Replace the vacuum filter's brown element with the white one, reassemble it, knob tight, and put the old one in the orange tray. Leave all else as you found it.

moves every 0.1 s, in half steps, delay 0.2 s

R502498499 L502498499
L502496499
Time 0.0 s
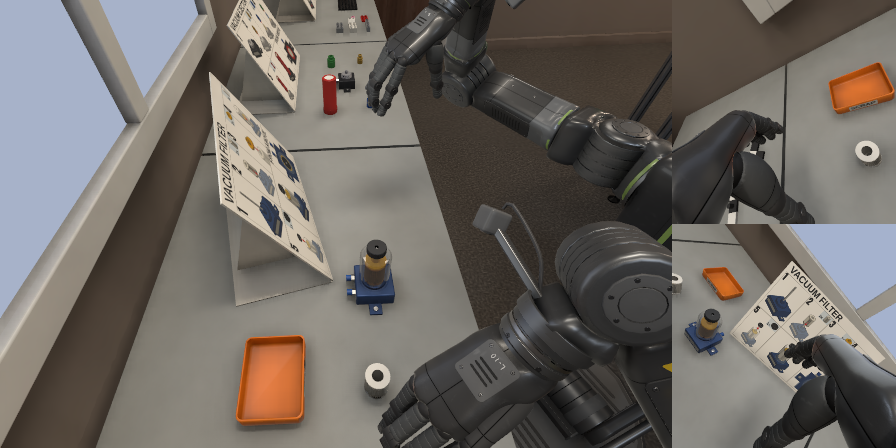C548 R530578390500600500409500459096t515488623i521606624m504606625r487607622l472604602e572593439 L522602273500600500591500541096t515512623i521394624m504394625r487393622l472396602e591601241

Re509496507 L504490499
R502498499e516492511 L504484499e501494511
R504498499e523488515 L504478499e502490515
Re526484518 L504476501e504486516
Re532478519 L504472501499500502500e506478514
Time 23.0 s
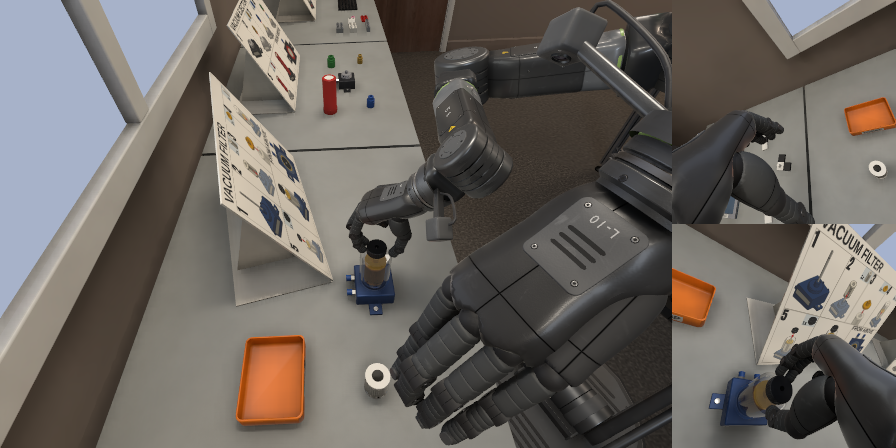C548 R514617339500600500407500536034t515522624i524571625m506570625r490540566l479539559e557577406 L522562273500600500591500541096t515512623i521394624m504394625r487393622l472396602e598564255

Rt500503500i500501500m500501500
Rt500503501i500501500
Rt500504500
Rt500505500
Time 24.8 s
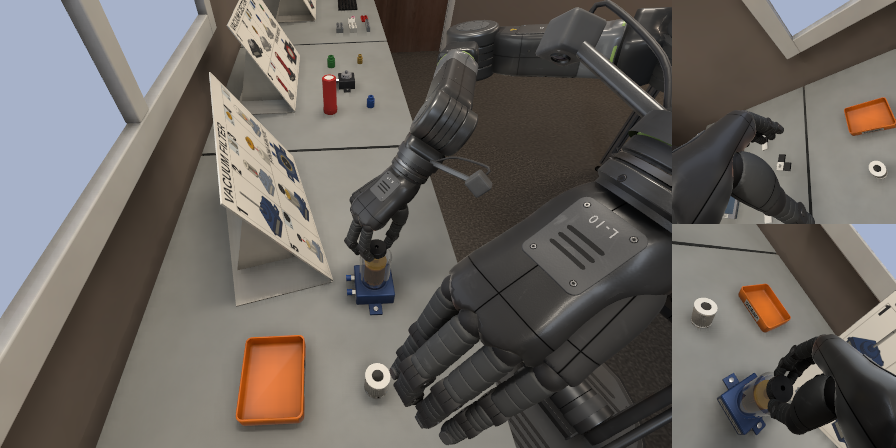C548 R514617340500600501419500441025t515529624i524568625m505568625r490541557l479540552e566572425 L522562273500600500591500541096t515512623i521394624m504394625r487393622l472396602e598565255

R502494501500422500500
R504494501498422501500t503532486m501485494r499501499l500501499
R504494501498422501500
R502494499500420500500
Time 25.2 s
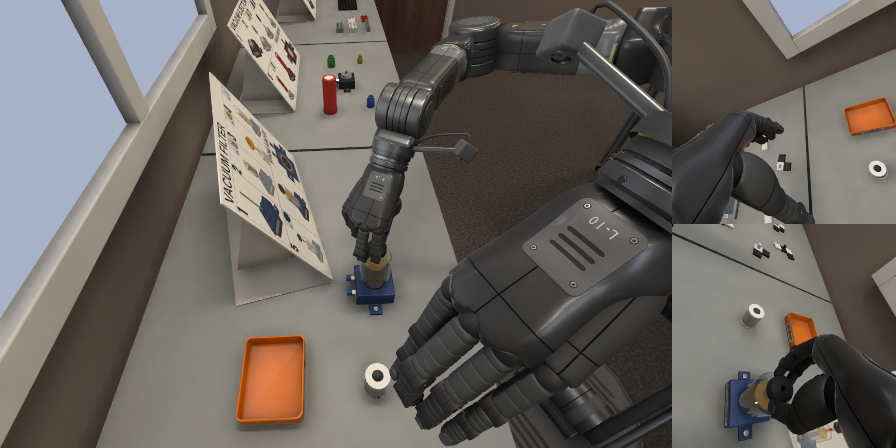C548 R513617340500600500469500405025t515529624i524568625m506568625r490542556l478542551e566571426 L522562273500600500591500541096t515512623i521394624m504394625r487393622l472396602e598565255

R502494499502420501500
R502494499500420500500
R502494499500420500500e466498435
R504494499500422500500
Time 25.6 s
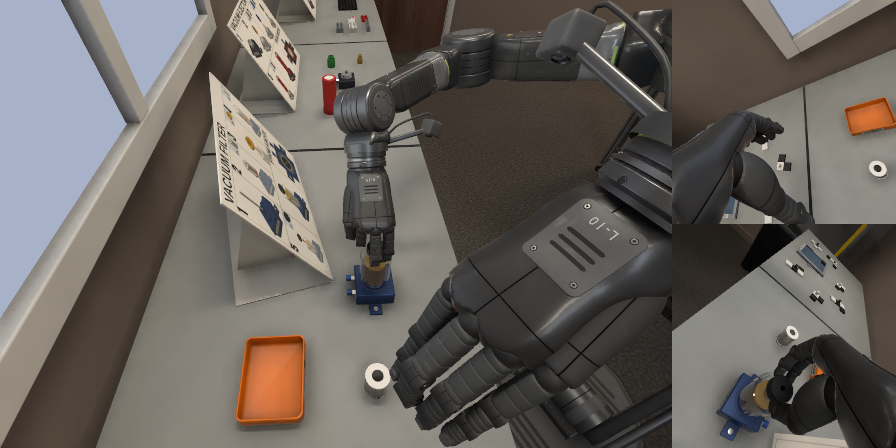C548 R513617340500600500519500402025t514529624i525568625m506569625r490542556l478542551e561574416 L522562273500600500591500541096t515512623i521394624m504394625r487393622l472396602e598565255

R505492497501422502500
R505492497501422502500
R505494497502420501500
R505494497502420501500
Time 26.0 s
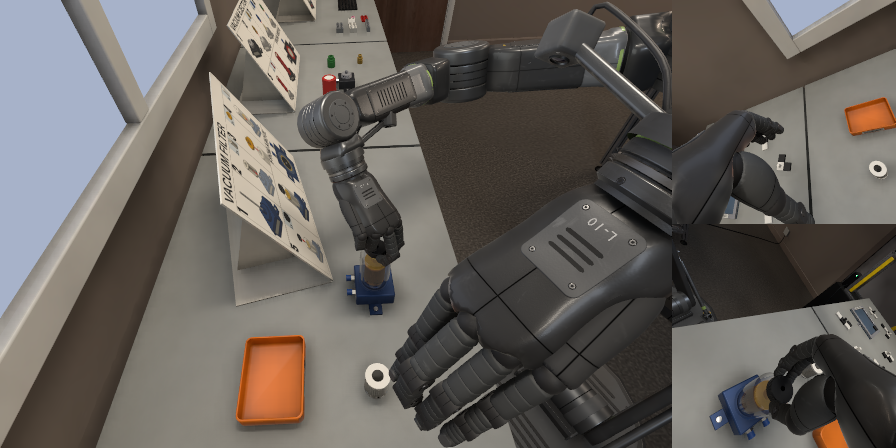C548 R513617340500600500574500433025t514528624i524568625m506569625r490542556l478542551e554573401 L522562273500600500591500541096t515512623i521394624m504394625r487393622l472396602e598565255

R504492499502436501500t506533487m499484494r500501500
R504492499502466501500
hold
hold
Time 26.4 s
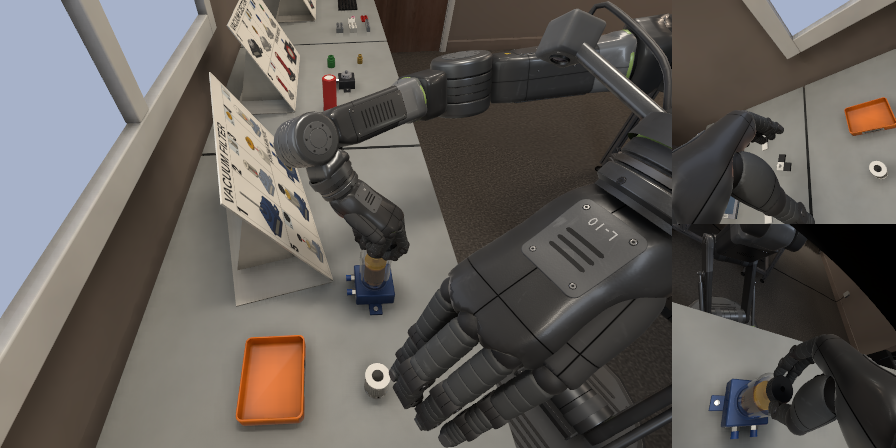C548 R513617339500600500593500464025t515528624i524567625m506568625r490543556l478542551e551570388 L522562273500600500591500541096t515512623i521394624m504394625r487393622l472396602e598565255

hold
R504494499500500500500t502520494i498491498m500492497
Rt500502500i500499500m500499500
Rt500499500i500501500m500501500
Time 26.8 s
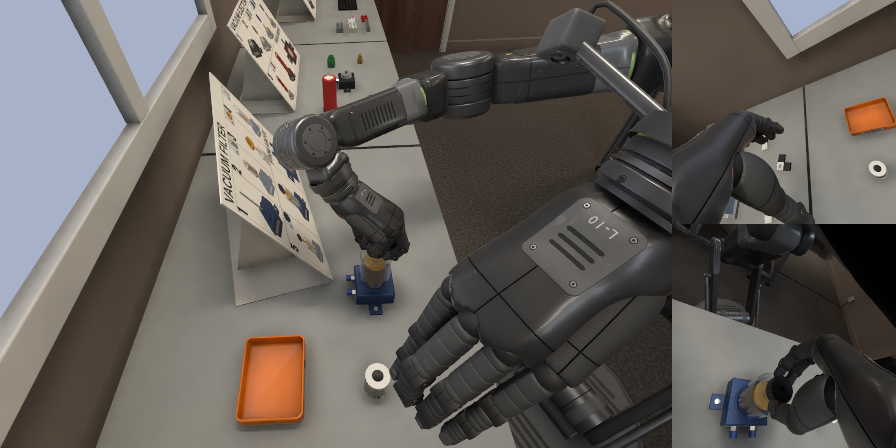C548 R513617340500600500593500464025t515527624i524568625m506568625r490543556l478542551e551570387 L522562273500600500591500541096t515512623i521394624m504394625r487393622l472396602e598565255

Rt500499500i500501500m500501500
Rt500499500i500502500m500502500
Rt500499500i500503500m500503500
Rt500492499i500508500m500508500r500499502l500499501
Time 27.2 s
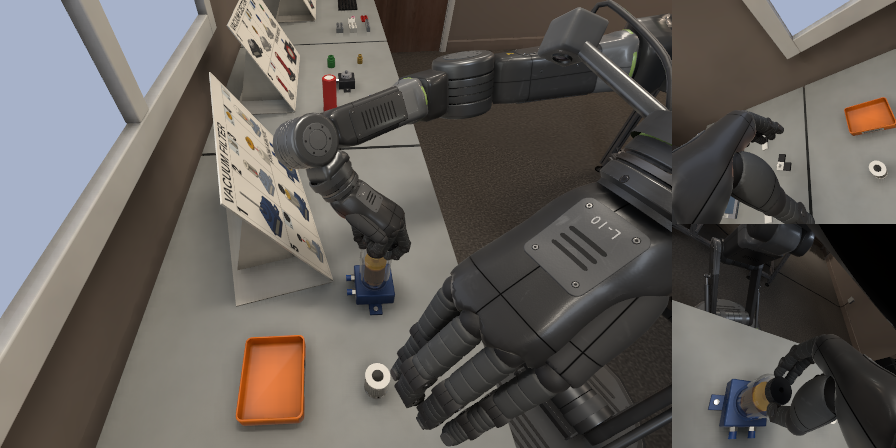C548 R513616340500600500593500464031t515524625i524570625m506570625r490543556l478542551e551570387 L522562273500600500591500541096t515512623i521394624m504394625r487393622l472396602e598565255

Rt500492499i500506500r500498506l501498505
Rt500494500m500503500r500499504l500498504
Rt500498500i499500500l501498504
R504498501500518500500i499500500r500498504l501498503e502496517
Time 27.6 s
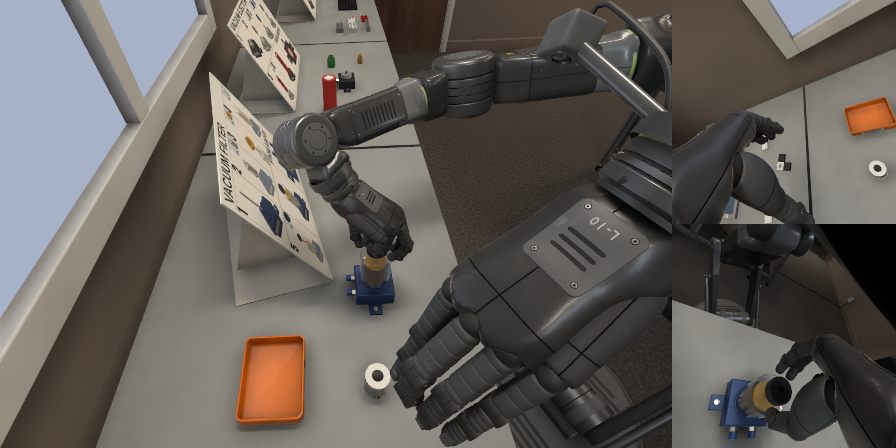C548 R513616340500600500593500464045t515517624i524576625m506577625r490541560l478540555e551570387 L522562273500600500591500541096t515512623i521394624m504394625r487393622l472396602e598565255

R504498501501554502500t501501500m501500500l501499503
R503496503501582502500
R505498504498596499500r500500502l500500501
R504496501498598499500l500500501
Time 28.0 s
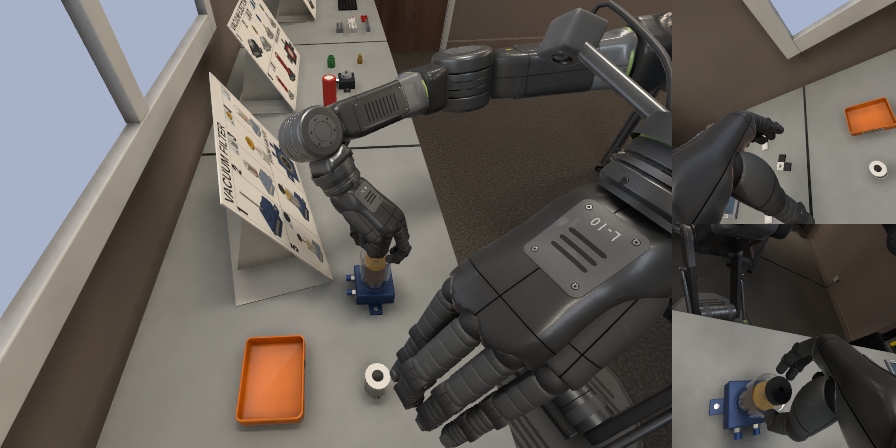C548 R513616340499600501571501429044t515517624i523576625m507576625r490539564l479538558e553571397 L522562273500600500591500541096t515512623i521394624m504394625r487393622l472396602e598564255

R504496499498596499500r500501501e537504591
R503496497498598501500r500501501l500501501
R505498497498598501500
R505498497498596501500
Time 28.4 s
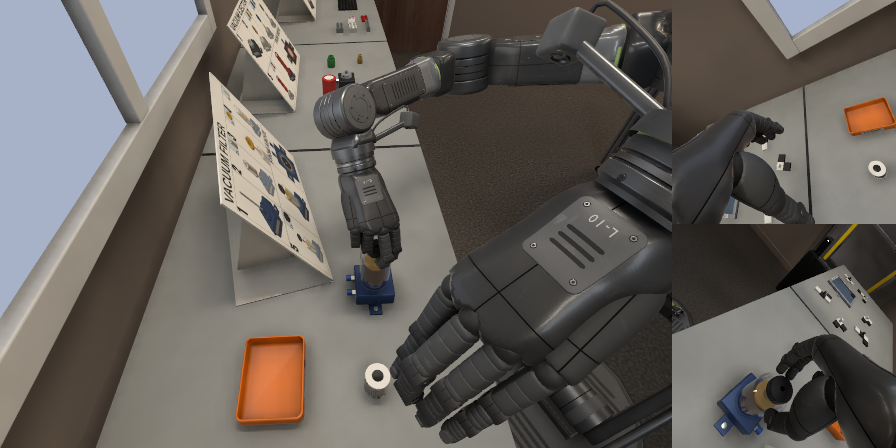C548 R513616340500600501517501401044t515517624i523576625m507576625r490540566l478539559e561573416 L522562273500600500591500541096t515512623i521394624m504394625r487393622l472396602e598565255

R505498497498592499500
R505498497500588500500
R505498497500586500500
R503496497499588502500e502512499
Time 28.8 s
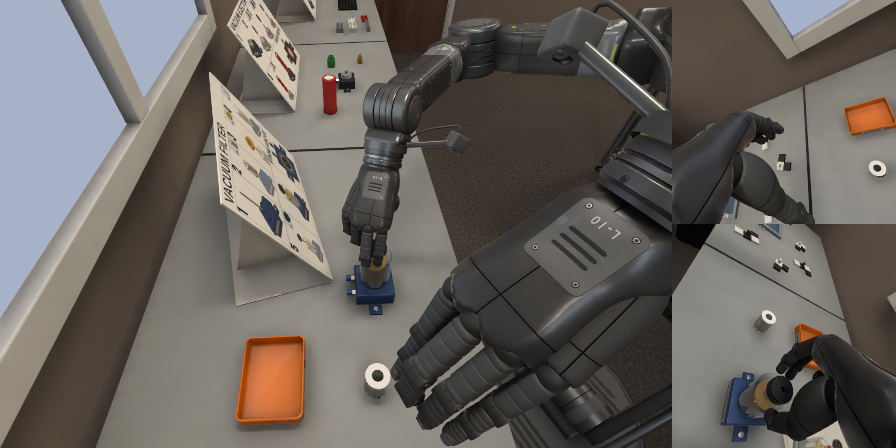C548 R514617340500600501446501416044t515517624i523576625m507576625r490540566l478539559e566571426 L522562273500600500591500541096t515512623i521394624m504394625r487393622l472396602e598565255

R502498499499592502500
R502498499500594500500
R503498497500596500500
R501498496500598500500
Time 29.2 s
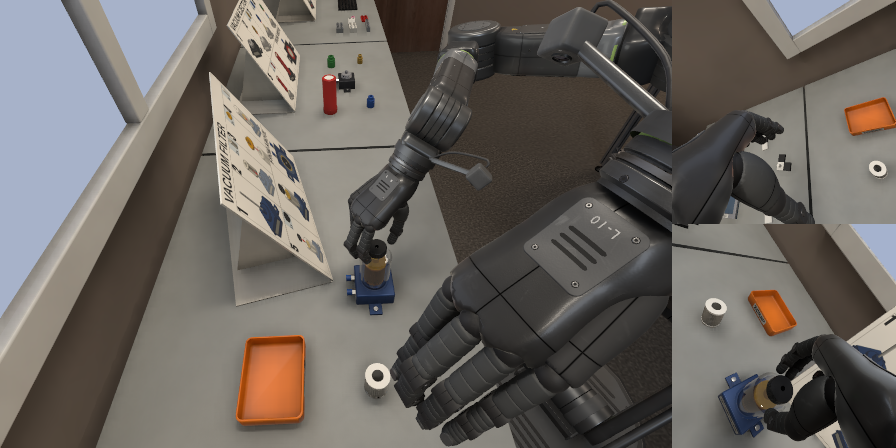C548 R514617340500600500409500459044t515517624i523576625m507576625r490540566l478539559e565574423 L522562273500600500591500541096t515512623i521394624m504394625r487393622l472396602e598564255

R501500496500596500500e463512425
R502500499502590501500
R504498499502560501500
hold
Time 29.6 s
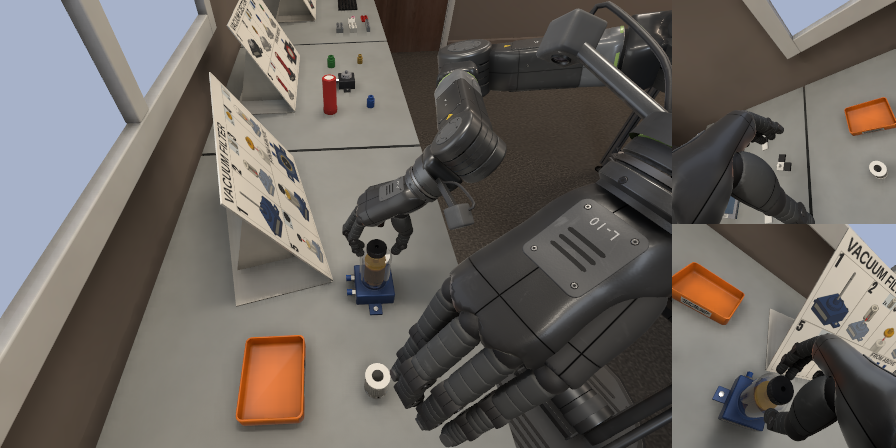C548 R514617339499600499405499531044t515517624i523576625m507576625r490540566l478539559e558577409 L522562273500600500591500541096t515512623i521394624m504394625r487393622l472396602e598565255

hold
R502498501502500499500t500503500i500497500m500497500
Rt500505500i500495500m500495500
Ri500495500m500495500
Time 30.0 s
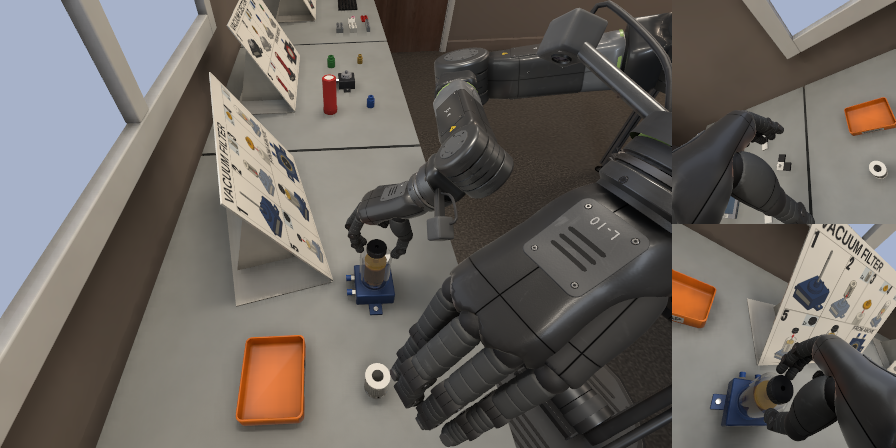C548 R514617339499600499407500536043t515518624i523576625m507576625r490540566l478539559e558578406 L522562273500600500591500541096t515512623i521394624m504394625r487393622l472396602e598564255

Rt500504500i500495500m500495500
R504496499t500503500i500495500m500495500
Rt500503500i500495500m500499500
Rt499504500i501500500
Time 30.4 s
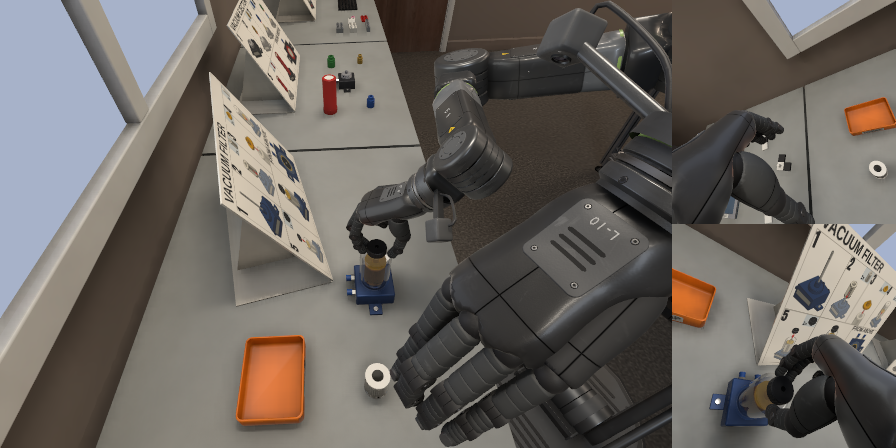C548 R513617339500600500407500536031t516523624i524569626m507570626r490540566l478539559e557578406 L522562273500600500591500541096t515512623i521394624m504394625r487393622l472396602e598565255

Rt499504500i500501499
Rt500501500
Rt501511497i499491498m499492497r500500499l501500499
Rt502523493i498483497m499486495r500500497l501500497
Rt503532487i497479494m499481492
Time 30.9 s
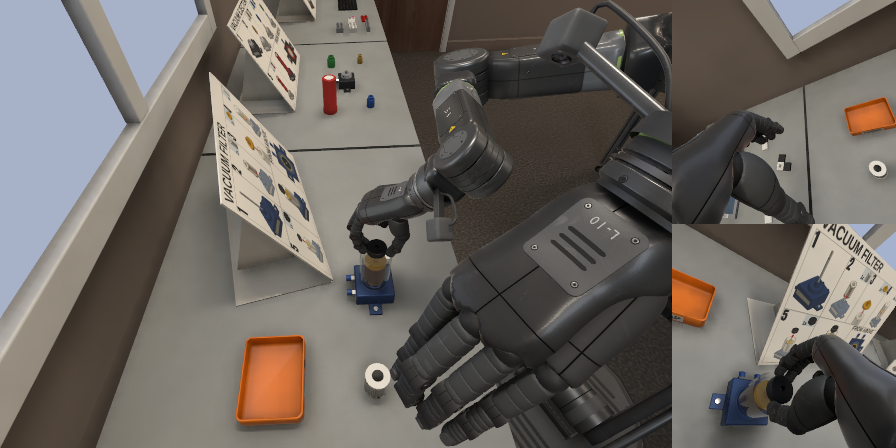C548 R514617339500600500407500536027t515527624i524569625m506570625r490540565l479539559e557578406 L522562273500600500591500541096t515512623i521394624m504394625r487393622l472396602e598565255

R502498499500494500500m499483493r500500497l501500497
R504498499500468500500t503533487r500500497l501501498
R504496501500440500500i498481494l501501498e520482555
R504496501500424500500t503532487m501484494r500500497l500500498
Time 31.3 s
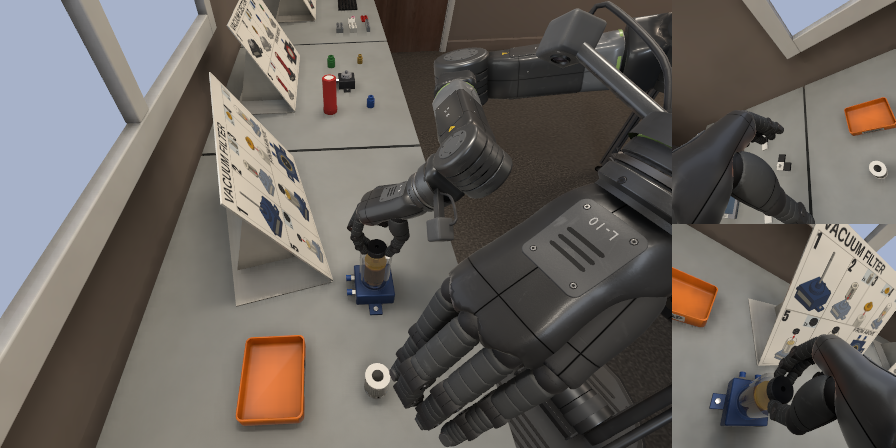C548 R514617339500600500404500527025t515528624i523567625m505568625r490540562l479539556e558577408 L522562273500600500591500541096t515512623i521394624m504394625r487393622l472396602e598565255

R504496501500422500500
R504496501500422500500r500501497l500500498
R504496499500420500500
R504496499498420499500
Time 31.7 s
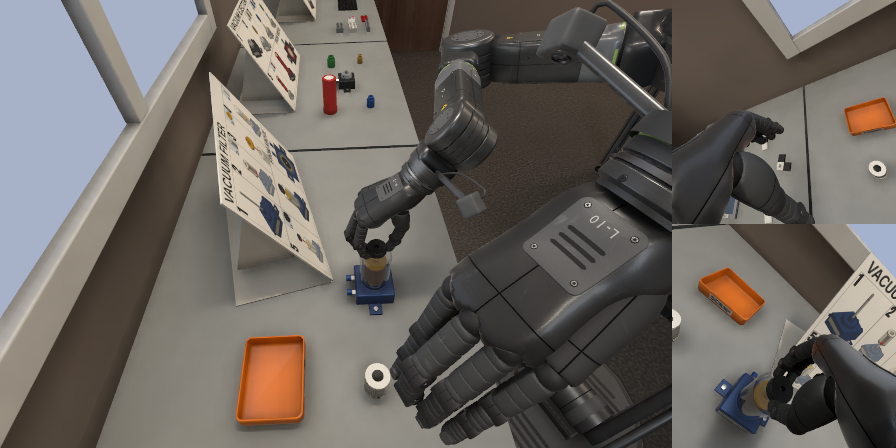C548 R514617339500600501404500473025t515528624i525567625m506568625r490540559l479540553e564574421 L522562273500600500591500541096t515512623i521394624m504394625r487393622l472396602e598564255

R504496501498420499500m499483493r500501498l500501499
R504496501498422499500
R504496501500422500500
R504496501500420500500r499501499l500501499
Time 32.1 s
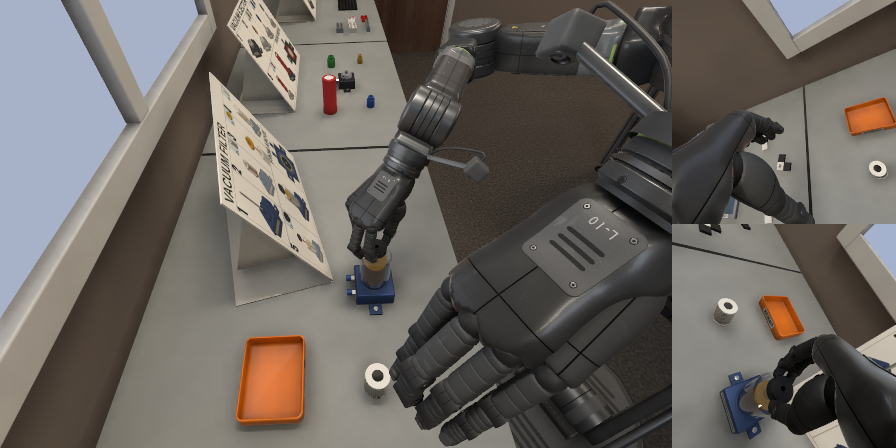C548 R514617340500600500439501420025t515528624i525567625m506568625r490542557l478541552e567571427 L522562273500600500591500541096t515512623i521394624m504394625r487393622l472396602e598564255

R502496501500420500500
R502494501498422499500e479504469
R502494501498422499500
R502494499500420500500
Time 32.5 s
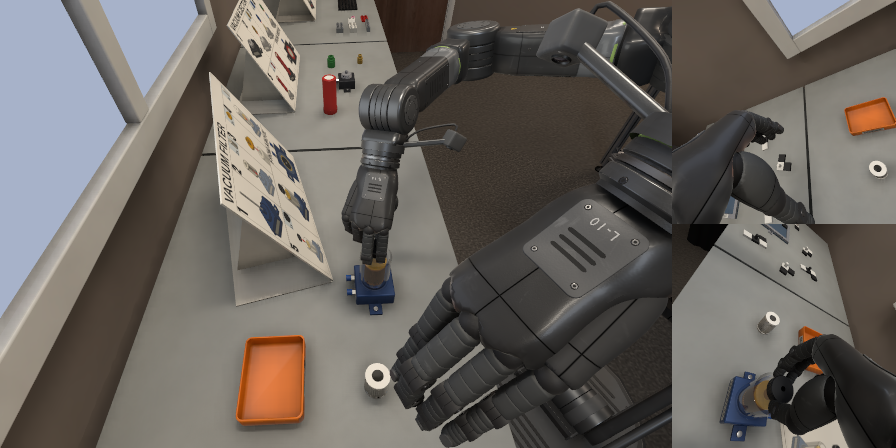C548 R513617340500600500485500401025t514528624i525567625m506568625r490542556l478542551e564572423 L522562273500600500591500541096t515512623i521394624m504394625r487393622l472396602e598565255

R502494499500420500500
R504494499500422500500
R504494499500422500500
R502494499501420502500t506532486r500501500
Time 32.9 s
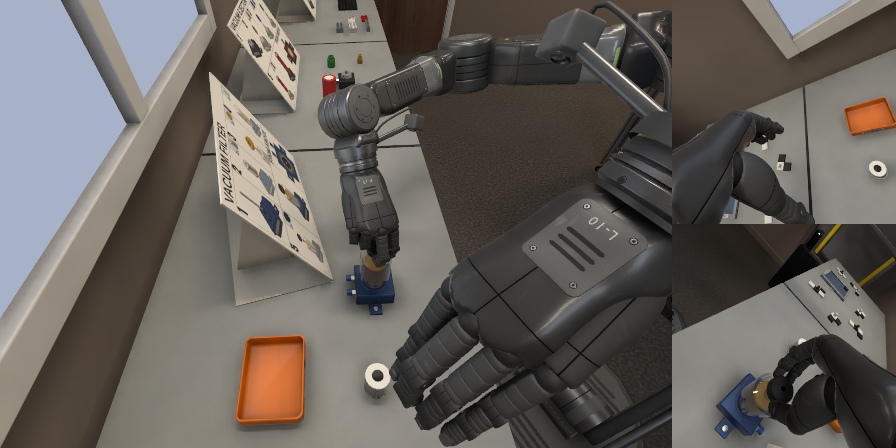C548 R513617340500600500547499412025t514528624i525567625m506568625r490542556l478542551e558574410 L522562273500600500591500541096t515512623i521394624m504394625r487393622l472396602e598565255

R502494499501420502500e470480415
R502494499502420501500
R502492499502426501500
R504492501500454500500
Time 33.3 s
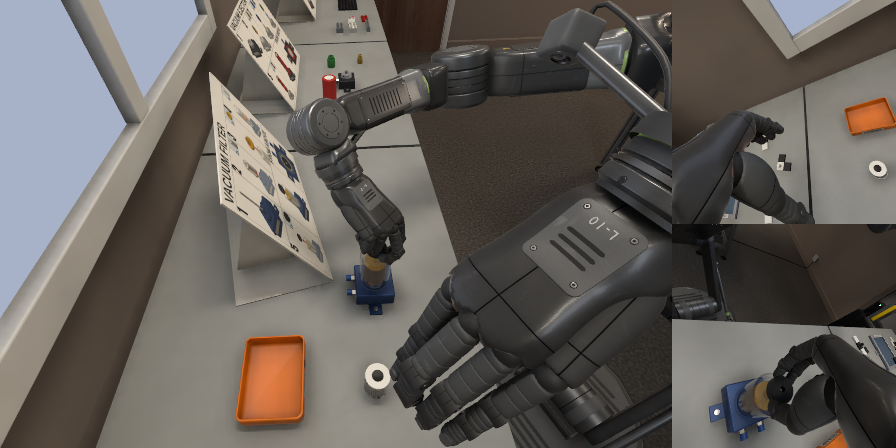C548 R513617340500600500588500452025t516528624i525567625m506568625r490543556l478542551e552571394 L522562273500600500591500541096t515512623i521394624m504394625r487393622l472396602e598565255

R504492501
hold
Rt503533486i496480493
Rt502525491i497485495m500488495
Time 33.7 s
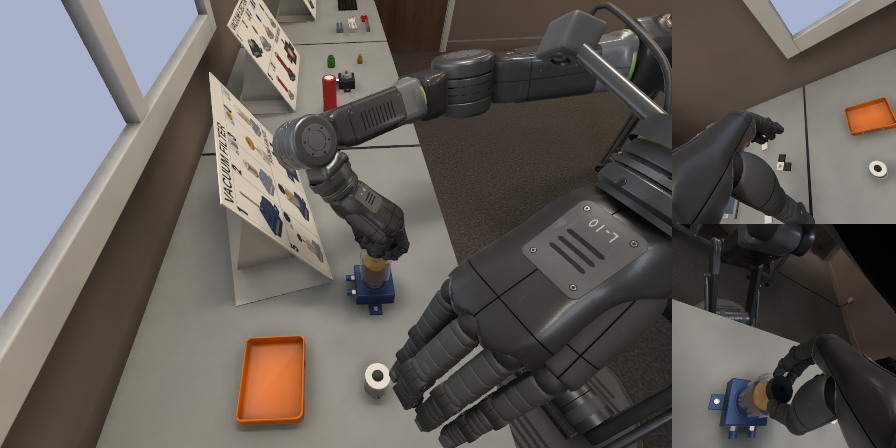C548 R513616340500600499593499464025t516528624i525567625m506567625r490543556l478542551e551570388 L522562273500600500591500541096t515512623i521394624m504394625r487393622l472396602e598565255

Rt501509498i499495499m500496499
Rt501500500i501500500m500501500
Rt501499500i501501500m500501500
Rt501499500i501502500m500501500
Rt500498500i500502500m500502500
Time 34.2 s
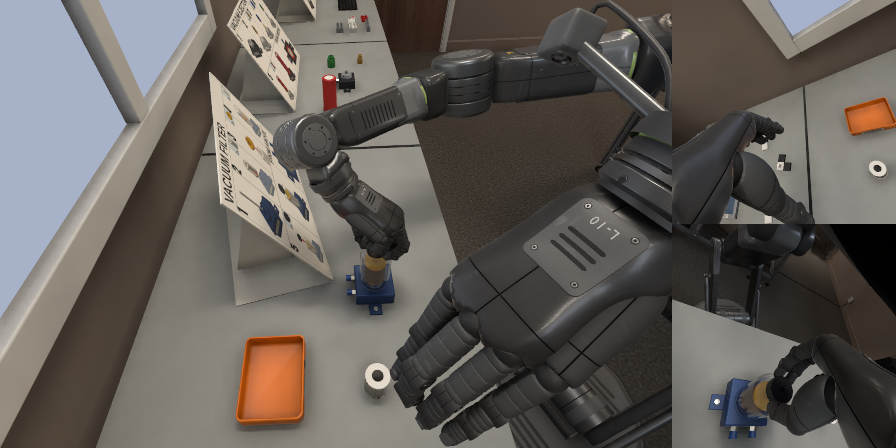C548 R513616340500600500593500464029t516526624i525569626m506570626r490543556l478542551e551570388 L522562273500600500591500541096t515512623i521394624m504394625r487393622l472396602e598564255

Rt500494499i500505499m500505499r500499501l500499501
Rt499491500i499507500m501509499r500500503
Rt499494500i499505500m501506500r500499504l501498505
Rm500501500r500499503l501499503
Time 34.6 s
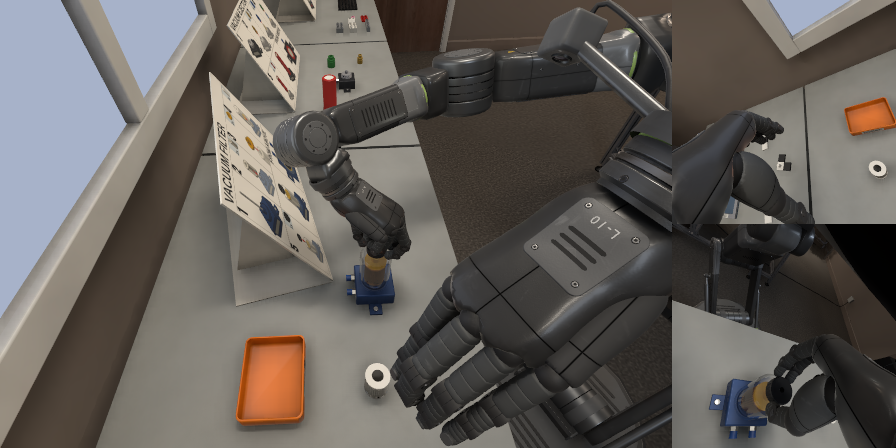C548 R513616340500600500593500464036t516522624i525572625m506573625r490543557l478541551e551569388 L522562273500600500591500541096t515512623i521394624m504394625r487393622l472396602e598565255

R504498499502506501500r500497504l501499505
R504500499502538501500m500499500r500498504l500499504
R504500501500574500500e517514575
R503500503498594499500r500500502
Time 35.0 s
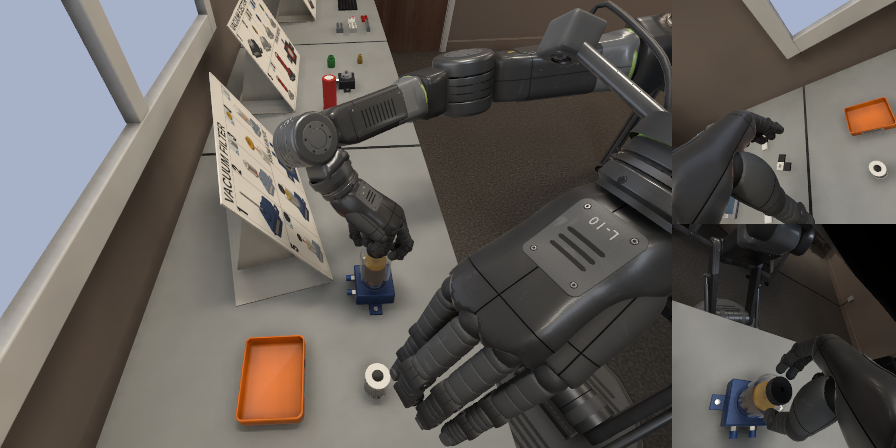C548 R513616340500600501589500455044t515517624i524576626m506576625r490540563l479539557e552570390 L522562273500600500591500541096t515512623i521394624m504394625r487393622l472396602e598565255

R504496501498596501500r500500502l501500501
R506496500499598502500
R505496497500598500500
R505498497498598499500r500500501e538492579
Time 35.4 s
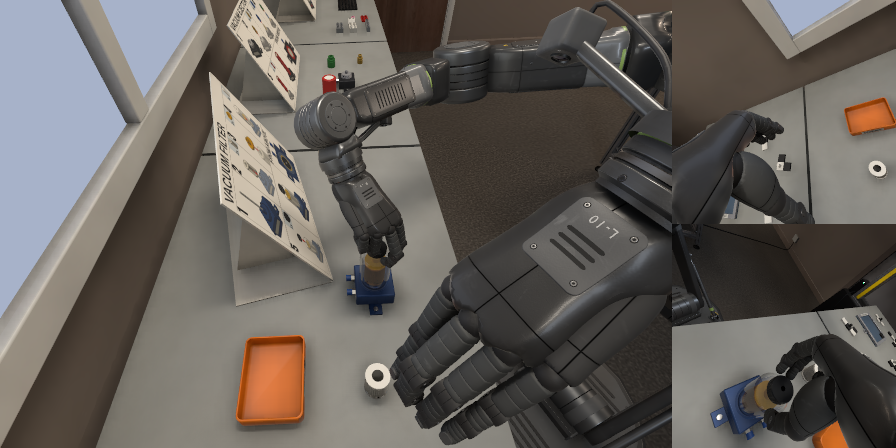C548 R513616340500600501541501409044t515517624i524576626m506577625r490540565l479539559e558573410 L522562274500600500591500541096t515512623i521394624m504394625r487393622l472396602e598564255

R505498497498596501500
R504498499498592501500
R505498497498588501500
R505498497498586499500
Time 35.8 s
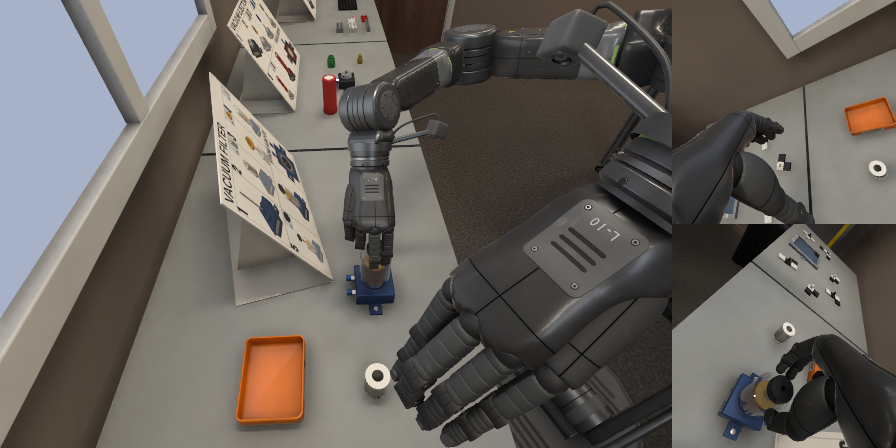C548 R513616340500600501472501404044t515517624i524576626m506577625r490540566l479539559e565571424 L522562273500600500591500541096t515512623i521394624m504394625r487393622l472396602e598565255

R505496495500586500500e505512504
R503496497500592500500
R503498497499594502500
R501498496499598502500
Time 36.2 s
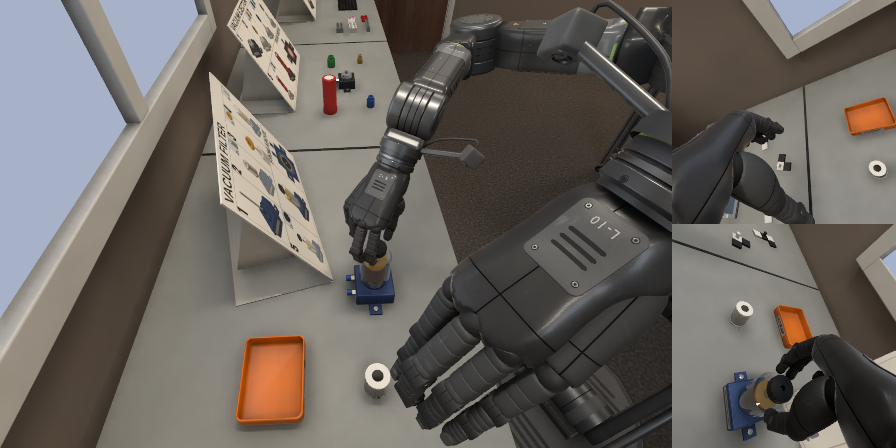C548 R514616340501600500421501438044t515517624i524576626m506577625r490540566l479539559e567572426 L522562273500600500591500541096t515512623i521394624m504394625r487393622l472396602e598565255

R501498496500598500500
R503500497501596498500e464512428
R503500497502598499500
R502498499504572501500
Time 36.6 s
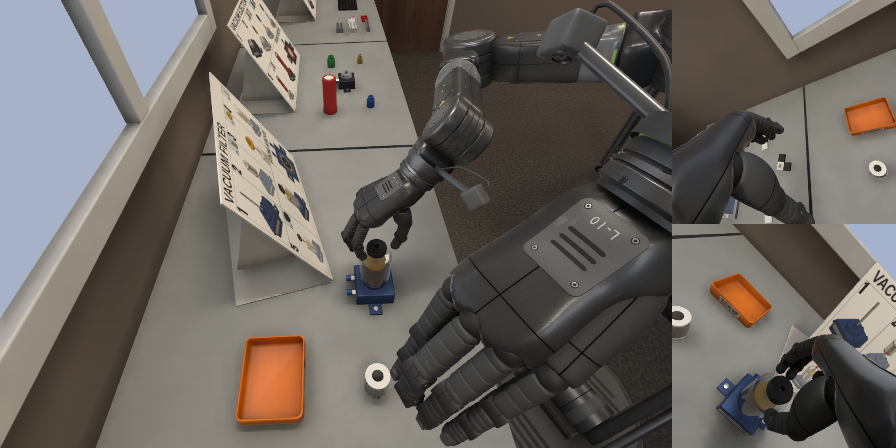C548 R514616339500600499400500495044t515517624i524576626m506577625r490540566l479539559e561576415 L522562273500600500591500541096t515512623i521394624m504394625r487393622l472396602e598564255

R505498497502536501500
hold
R504498501i500499500m500499500
Rt500505500i500494500m500495500
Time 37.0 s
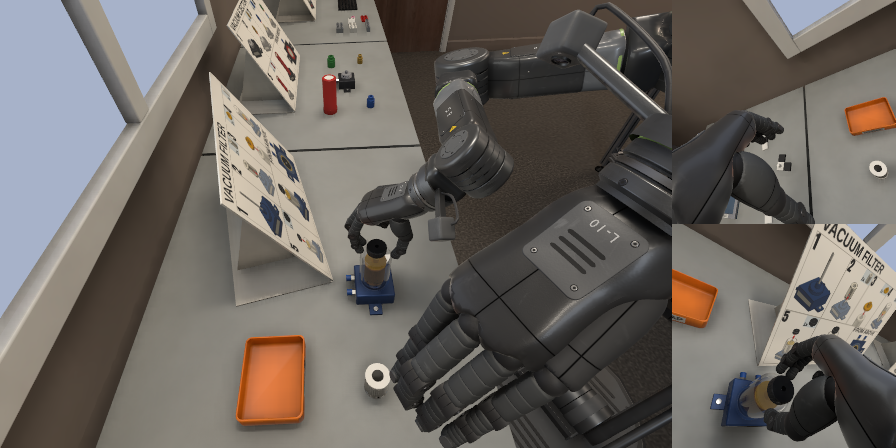C548 R514616339499600499407499536044t515517624i524576626m506577625r490540566l479539559e558578406 L522562273500600500591500541096t515512623i521394624m504394625r487393622l472396602e598564255

hold
Ri500494500m500495500
Rt499504500i500494500m500495500
Ri500499500m500495500
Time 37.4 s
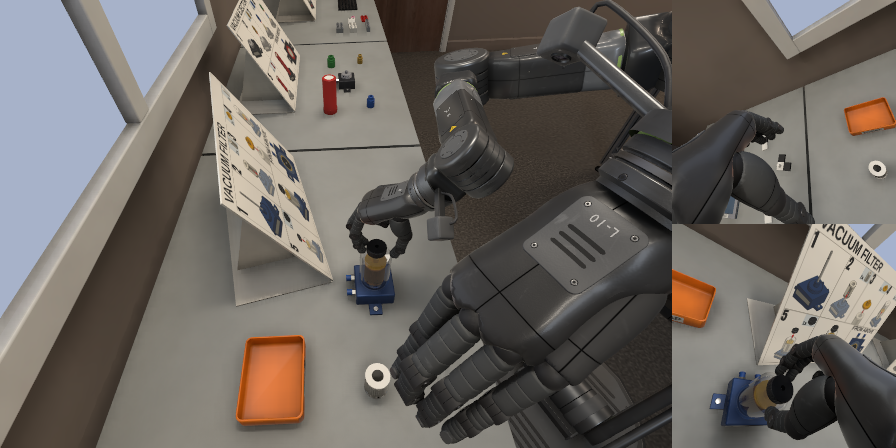C548 R514617339500600499407500536035t516521624i524571626m506572625r490540566l479539559e558578406 L522562273500600500591500541096t515512623i521394624m504394625r487393622l472396602e598564255

Rt500503500m500500499
Rt500504500m500501499
Rt500504500
Rt500504500
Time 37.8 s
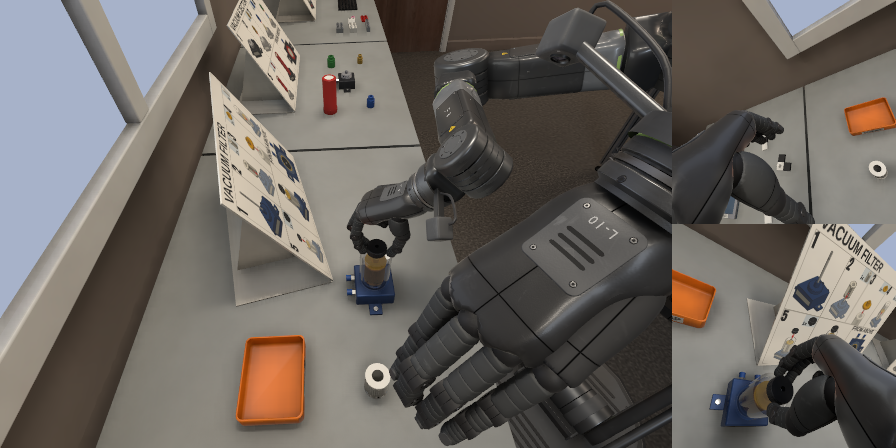C548 R514617339500600500407500536030t515526624i524570626m506571625r490540566l479539559e558578406 L522562273500600500591500541096t515512623i521394624m504394625r487393622l472396602e598564255

Rt500501500i500497499
Rt501513496i499490498m500493498r500501498l500501499
Rt503526491i498484496m500486496r500500497l500500498
Rt504533486i497481494m499483494r500500497l501500497
Rr500500497l501500497
R502496499500480500500i497481494r500500497
R502496501500450500500m500484494r500500497l500500498e514484545
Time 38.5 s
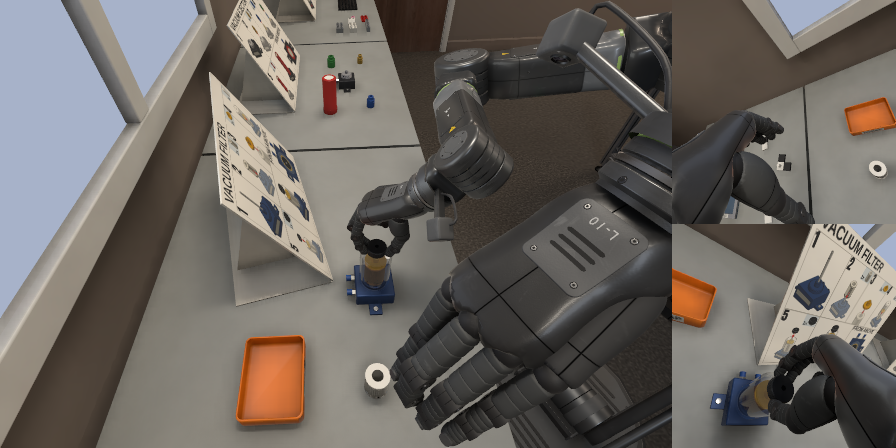C548 R514617339500600500407500536025t515529624i524568625m505569625r490540563l479539556e558578406 L522562273500600500591500541096t515512623i521394624m504394625r487393622l472396602e598564255

R502496501500430500500r500500497l500500498
R502496501500422500500
R502496501500420500500t503532486r500501497l500501498
R502496501500422500500
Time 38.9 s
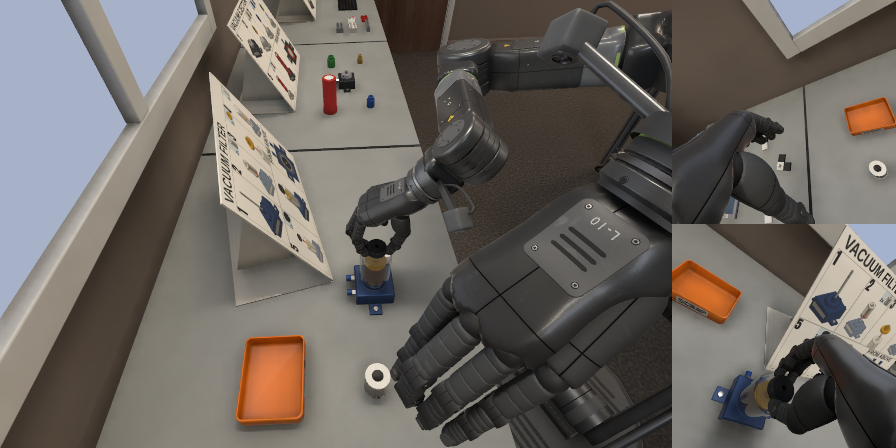C548 R514617339500600500400500499025t516529624i524568625m505569625r490540559l479539554e562575417 L522562273500600500591500541096t515512623i521394624m504394625r487393622l472396602e598564255

R502496501500422500500
R502496501498420501500t502532486r500501499l500501499
R502496501498420501500
R502494501500422500500
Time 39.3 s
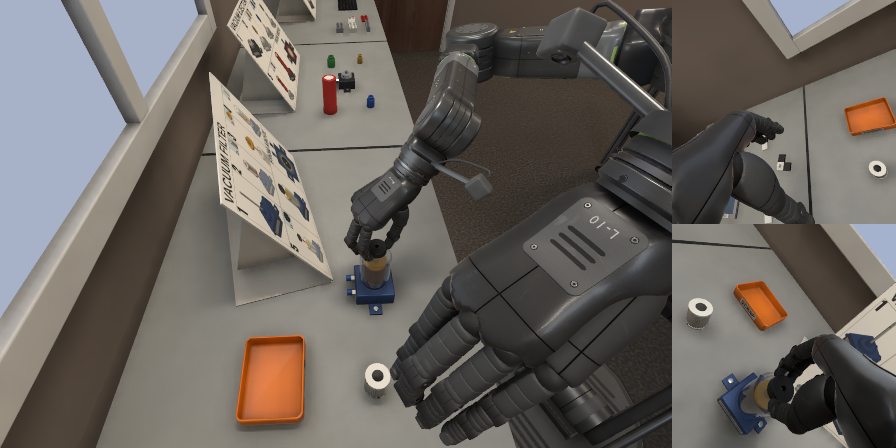C548 R514617339500600500421500439025t515529624i524568625m505569625r490541557l478540552e566572426 L522562273500600500591500541096t515512623i521394624m504394625r487393622l472396602e598564255

R502494501500422500500r499501499l500501499e493492494
R500494500500422500500
R500494500499420502500
R501494498499420502500
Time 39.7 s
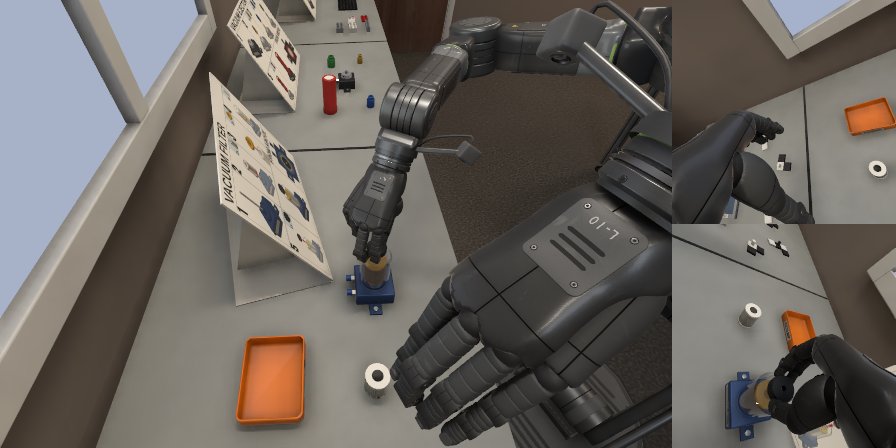C548 R514617340500600500465501406025t515529624i524568625m505569625r490542556l478542551e566571425 L522562273500600500591500541096t515512623i521394624m504394625r487393622l472396602e598565255

R501494498500422500500
R501494498500420500500
R503494497500420500500
R503494497502420501500
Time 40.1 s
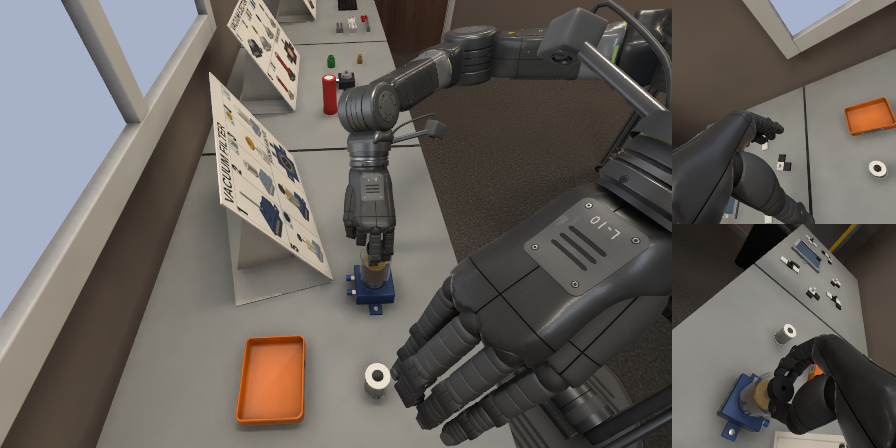C548 R513617340500600500514500401025t515529624i524568625m505569625r490542556l478542551e561573416 L522562273500600500591500541096t515512623i521394624m504394625r487393622l472396602e598565255

R503492497502420501500e466486420
R503492497502420501500
R503492497502420501500
R505492497502420501500
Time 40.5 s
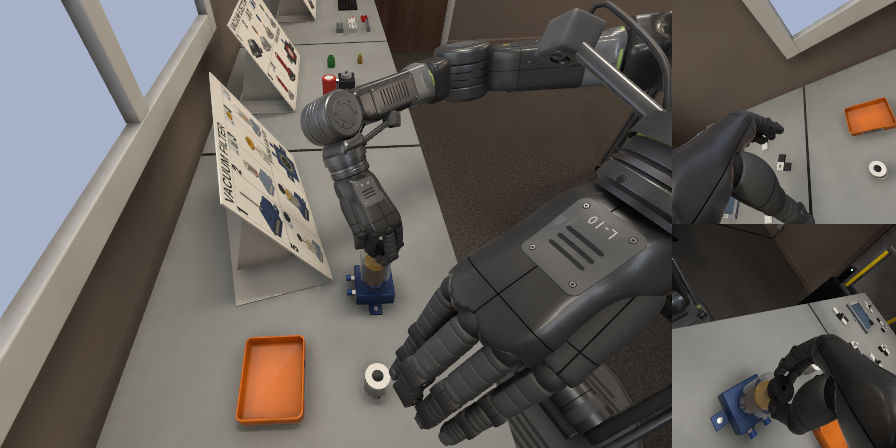C548 R513617340500600499565500424025t515529624i524568625m505569625r490542556l478542551e554572400 L522562273500600500591500541096t515512623i521394624m504394625r487393622l472396602e598565255

R505492497502438501500
hold
R504492499502492501500
hold
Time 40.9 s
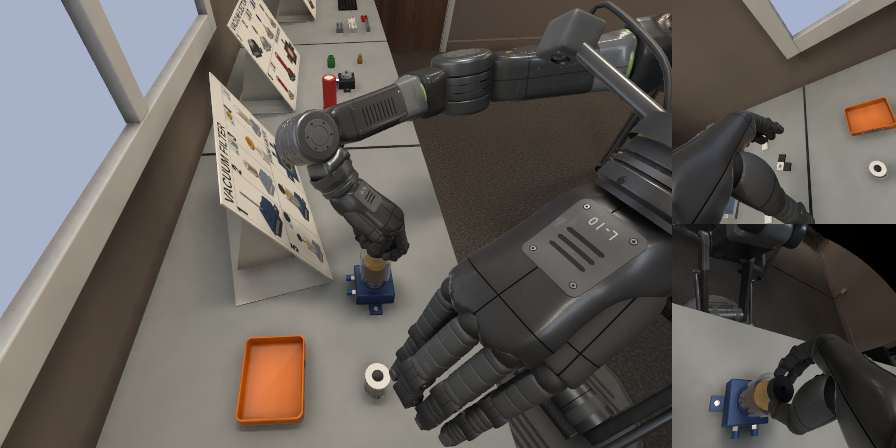C548 R513617340500600499593500463025t515529624i524568625m505569625r490542556l478542551e551570388 L522562273500600500591500541096t515512623i521394624m504394625r487393622l472396602e598565255

hold
Rt502531487i498483494m500486494r500501500
Rt501516496i499491498m500493498
Rt500499500i499500500m500500501r500499500
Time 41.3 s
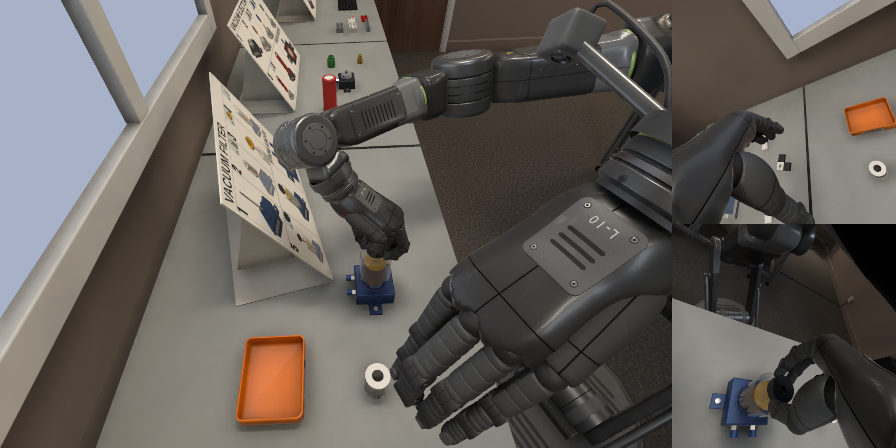C548 R513616340500600500593500464025t515529624i524568625m505569625r490542556l478542551e551570388 L522562273500600500591500541096t515512623i521394624m504394625r487393622l472396602e598565255

Ri499501500m500501500r500499500
Rt500499500i500502500m500502500
Rt500499500i500502500m500502499
Rt500498500i500503500m500503500
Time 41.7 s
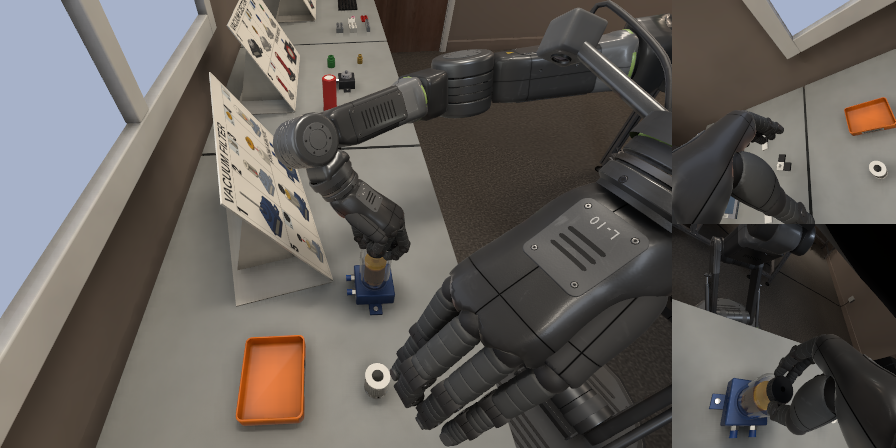C548 R513616340500600500593500464030t515526624i524570626m505571625r490542556l478542551e551570388 L522562273500600500591500541096t515512623i521394624m504394625r487393622l472396602e598565255

R504498499t500490500i500507500m500507500r500498502l500499501
Rt500492500i500505500m501505500r500499506l501498505
Rm501502500r500499505l500498504
Rl500500504
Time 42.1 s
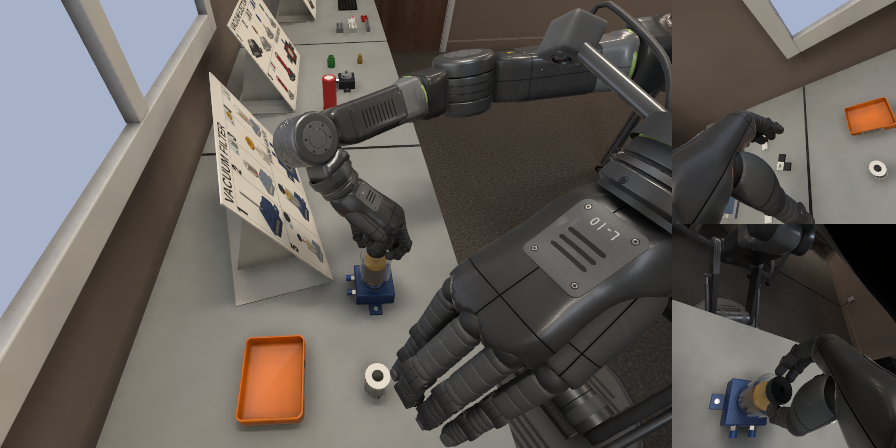C548 R513616340500600500593500464043t515518624i524576626m506577625r490540558l478541552e551570388 L522562273500600500591500541096t515512623i521394624m504394625r487393622l472396602e598565255

R504498501500524500500r500500502l501499504
R504498501500562500500r500500502l501499504e512510561
R504498501500588500500r500500502
R504498501500596500500r500500502
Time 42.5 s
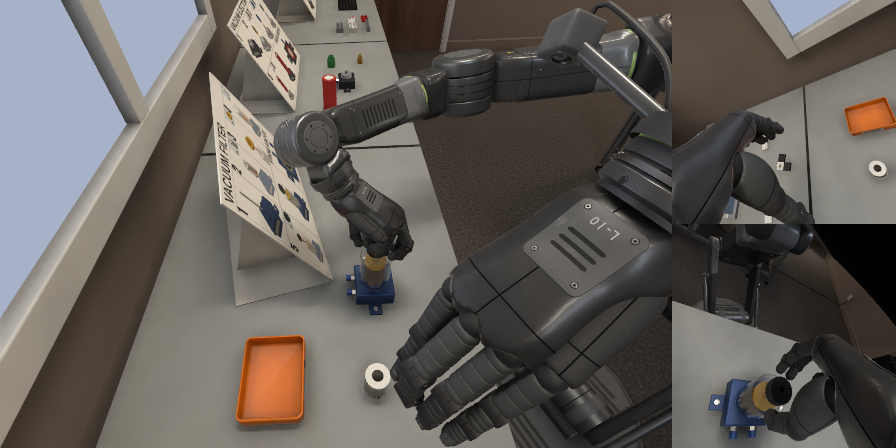C548 R513616340500600500588500453044t515517624i524576626m506576625r490540562l478539557e552571394 L522562273500600500591500541096t515512623i521394624m504394625r487393622l472396602e598564255

R504498499500596500500r500500502
R504498499498598501500r500500502e540504594
R505498497498596501500
R504498499498598499500
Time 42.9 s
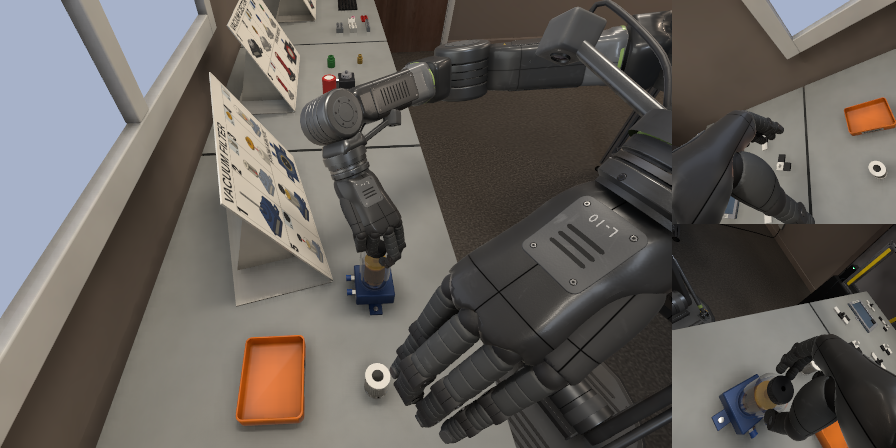C548 R513616340500600501531501405044t515517624i524576626m506576625r490540565l479539559e559573413 L522562273500600500591500541096t515512623i521394624m504394625r487393622l472396602e598564255

R505496497498594501500
R505498497498590501500
R505498497498588499500
R505498497500586500500
